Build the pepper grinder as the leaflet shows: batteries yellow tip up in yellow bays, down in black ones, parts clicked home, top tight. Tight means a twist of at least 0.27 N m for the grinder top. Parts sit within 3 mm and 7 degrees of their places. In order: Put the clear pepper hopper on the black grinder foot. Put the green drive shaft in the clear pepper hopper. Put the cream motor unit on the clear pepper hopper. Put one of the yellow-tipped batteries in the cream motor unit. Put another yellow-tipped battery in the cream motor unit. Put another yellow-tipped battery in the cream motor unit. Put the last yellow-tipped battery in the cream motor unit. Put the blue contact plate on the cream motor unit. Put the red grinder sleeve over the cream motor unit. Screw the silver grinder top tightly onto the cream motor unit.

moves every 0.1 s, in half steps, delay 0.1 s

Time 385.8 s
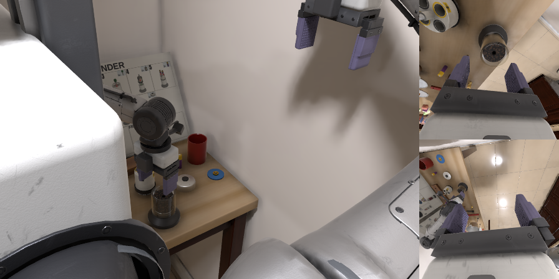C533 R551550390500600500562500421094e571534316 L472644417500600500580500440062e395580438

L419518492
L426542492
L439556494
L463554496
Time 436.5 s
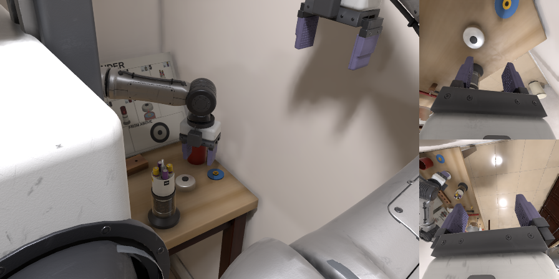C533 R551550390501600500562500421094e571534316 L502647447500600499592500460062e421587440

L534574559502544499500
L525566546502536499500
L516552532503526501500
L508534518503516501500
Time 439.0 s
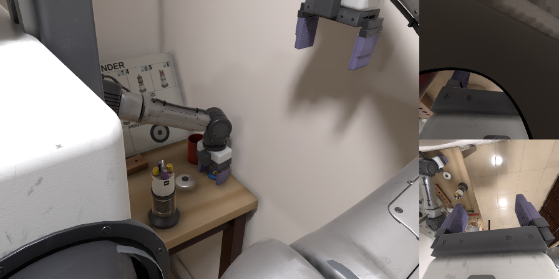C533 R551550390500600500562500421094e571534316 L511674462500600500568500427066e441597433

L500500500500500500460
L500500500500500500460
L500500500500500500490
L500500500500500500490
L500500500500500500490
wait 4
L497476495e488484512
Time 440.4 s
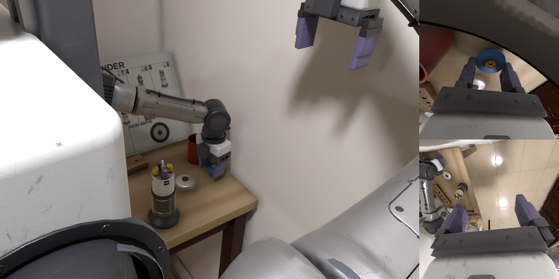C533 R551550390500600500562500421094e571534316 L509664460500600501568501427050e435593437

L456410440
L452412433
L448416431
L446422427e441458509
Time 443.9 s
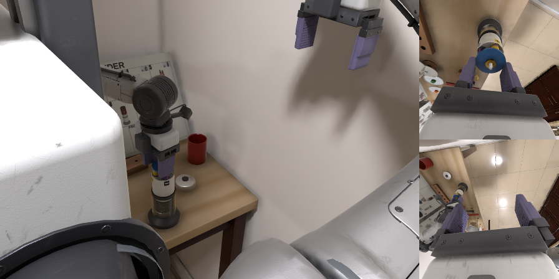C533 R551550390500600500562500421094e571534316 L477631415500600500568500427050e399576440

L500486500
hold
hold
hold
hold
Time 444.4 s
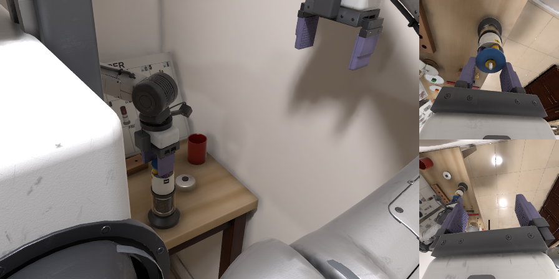C533 R551550390500600500562500421094e571534316 L477630415500600500568500427050e399575441

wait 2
L501504502
L501510502
hold
L500500500500500500514
hold
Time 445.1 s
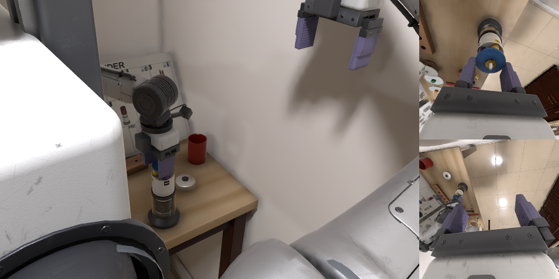C533 R551550390500600500562500421094e571534316 L477631416500600500568500427050e399576440

hold
hold
hold
hold
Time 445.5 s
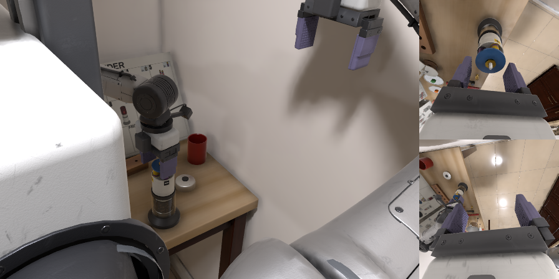C533 R551550390500600500562500421094e571534316 L477631416500600500568500427064e399576440

L500496500
L503480505
L505464516
L512468540
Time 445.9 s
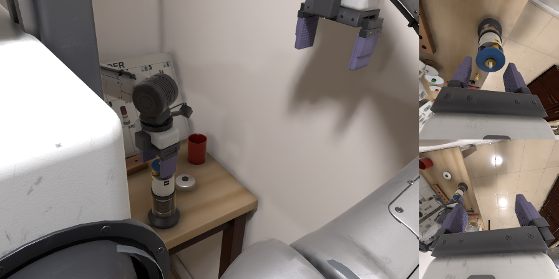C533 R551550390500600500562500421094e571534316 L477629416500600500568500427064e399575441

L517486564500500500512
L525506587
L529522601
L529532606
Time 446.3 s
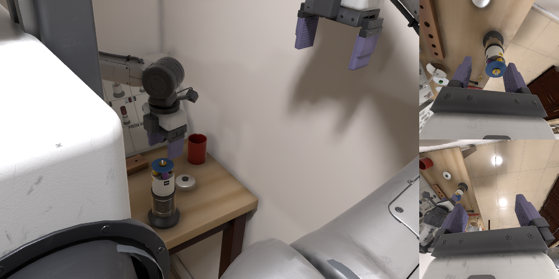C533 R551550390500600500562500421094e571534316 L482627432500600500568500427064e401574442

L527538605
L526542603e538512506
L526546603
L528548607
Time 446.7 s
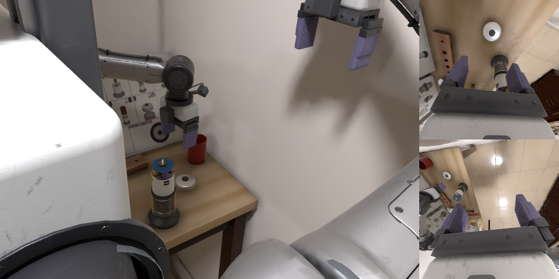C533 R551550390501600500562500421094e571534316 L488635454500600500569500427076e409577442

L528552604
L527552593
L522550577
L516544555
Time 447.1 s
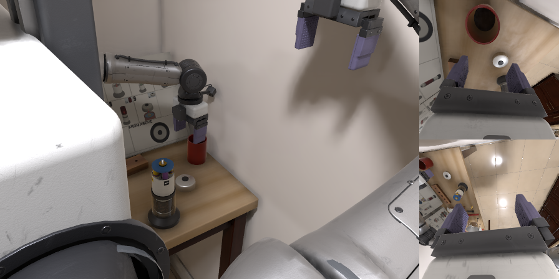C533 R551550390501600500562500421094e571534316 L493644473500600499569500427076e420581442

L510534533
L505520516
hold
hold
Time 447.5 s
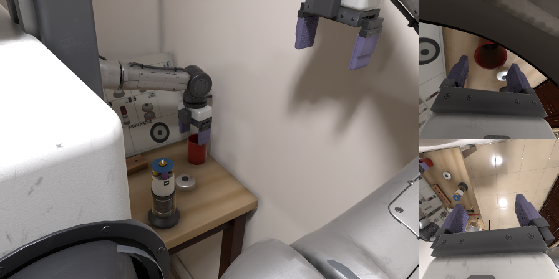C533 R551550390501600500562500421094e571534316 L496652482500600500568500427076e428585441

hold
hold
L506506506
L511514510
L510520506
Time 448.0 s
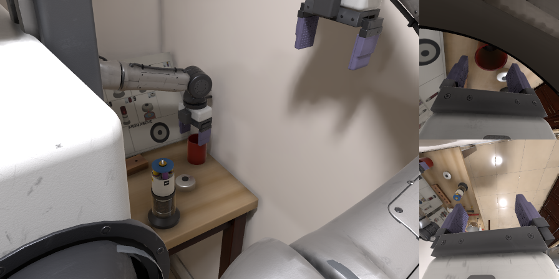C533 R551550390500600500562500421094e571534316 L496653482500600500569500427076e430586440

L503526501
L498530501
L500530500
L502522499
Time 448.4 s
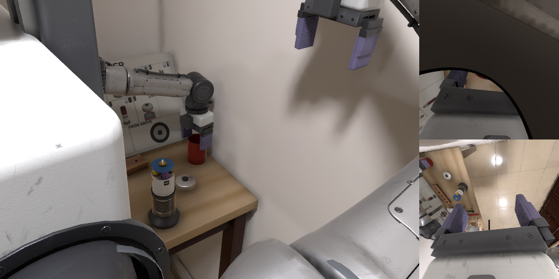C533 R551550390500600500562500421094e571534316 L497658483500600500569500427076e433588439

L500514500
L500506500
hold
hold
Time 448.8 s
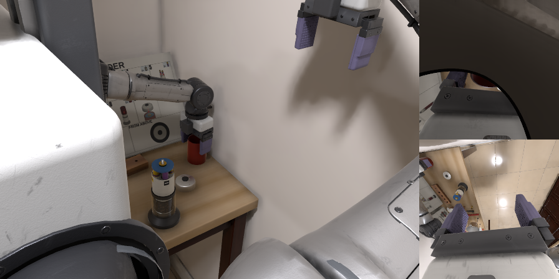C533 R551550390500600500562500421094e571534316 L497661483500600500569500427076e434589439

hold
L500500500500500500460
L500500500500500500460
L500500500500500500460
L500500500500500500460
L500500500500500500460
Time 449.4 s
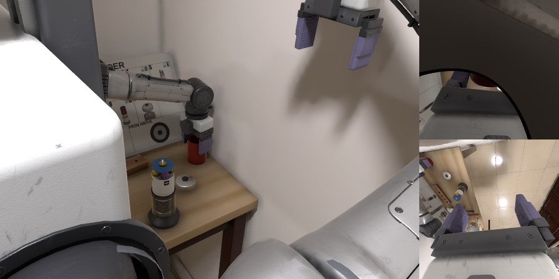C533 R551550390500600500562500421094e571534316 L497661483500600500568500427061e434589439

L500500500500500500490
L500500500500500500490
L500500500500500500490
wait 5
L498472492
L494444482
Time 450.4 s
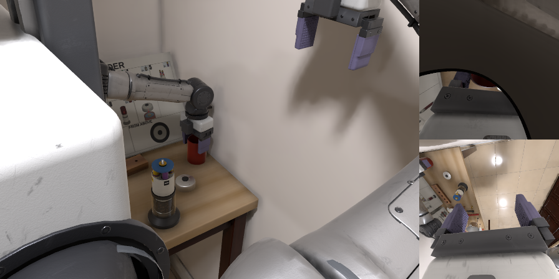C533 R551550390500600500562500421094e571534316 L497659482500600500569500427061e432588439

L486420464e441460518
L483412440e431456517
L481410423
L479416413
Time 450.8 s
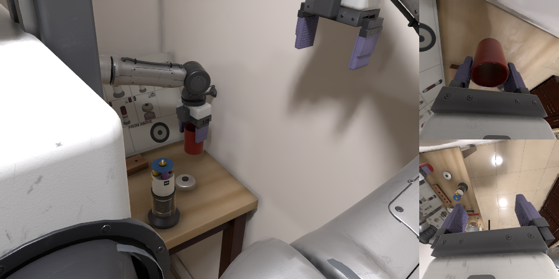C533 R551550390500600500562500421094e571534316 L494641470500600501568501427061e418580443

L478418406
L476422403
L473426402
L472428401
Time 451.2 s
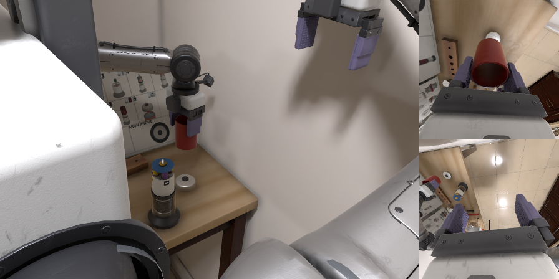C533 R551550390500600500562500421094e571534316 L489626453500600501568501427061e409575443

L472432396
L472438393
L474452397
L476468407e494488501
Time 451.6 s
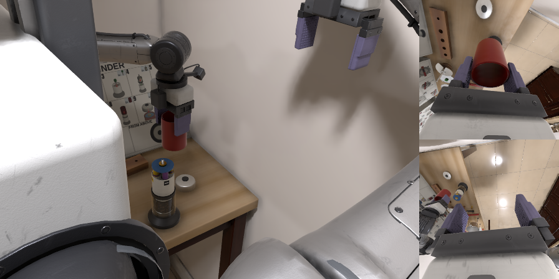C533 R551550390500600500562500421094e571534316 L483612430500600501568501427061e402570443

L480494431
L485514455
L494514478
hold
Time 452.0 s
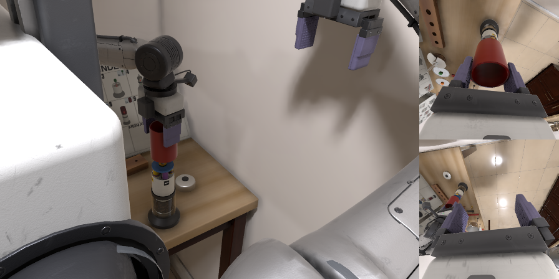C533 R551550390500600500562500421094e571534316 L479612417500600501569501427061e401569443

L500500500
hold
hold
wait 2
L500528500
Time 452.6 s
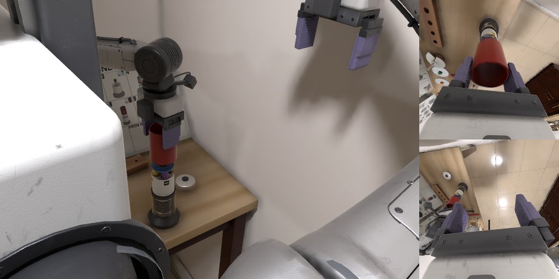C533 R551550390500600500562500421094e571534316 L479612417500600500568500427061e401569443

L497552499
L498540497
L499512498
hold
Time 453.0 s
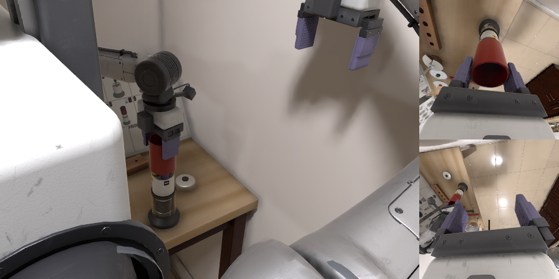C533 R551550390500600500562500421094e571534316 L479619417500600500568500427061e401572442

hold
hold
L501518502
L501538502
